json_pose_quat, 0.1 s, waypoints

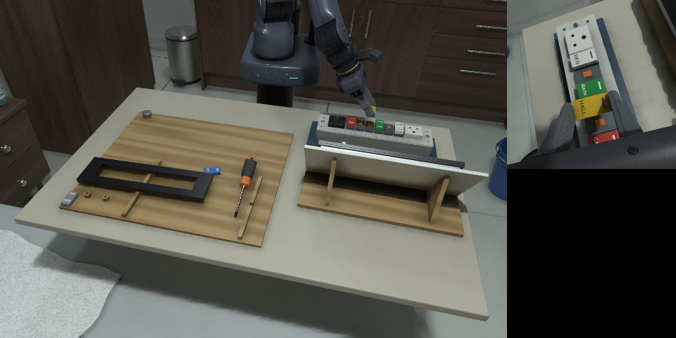R 478 311 121, 7 57 -82, 99 -12 1, 42. Base. Camera 1483 125 715, -76 -10 -64, -14 99 0
{"arm": {"position": [0.478, 0.311, 0.121], "rotation": [0.198, -0.712, -0.634, -0.229], "gripper": 0.042}, "base": [0.000, 0.000, 0.000]}

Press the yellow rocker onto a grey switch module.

{"arm": {"position": [0.478, 0.313, 0.117], "rotation": [0.200, -0.711, -0.634, -0.230], "gripper": 0.033}}
